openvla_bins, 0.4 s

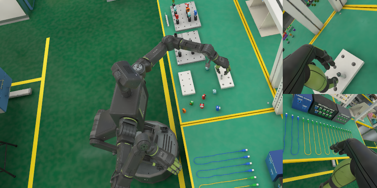R 142 348 1460, 19 53 83, 86 32 -40, 96, tips 15 -12 123, 21 106 124, 4 106 125, -13 107 122, -28 104 102. L 555 -150 1971, 18 53 83, -94 -16 30, 25, tips 15 -26 125, 24 -67 126, 6 -67 125, -10 -40 66, -21 -39 59. Camera 1750, -19 -53 -83

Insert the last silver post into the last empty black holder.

128 128 128 128 128 128 255 128 128 128 128 128 128 128 128 128 128 128 128 128 128 128 129 129 128 128 128 128 69 128 128 128 128 128 128 128 128 128 128 128 128 128 128 128
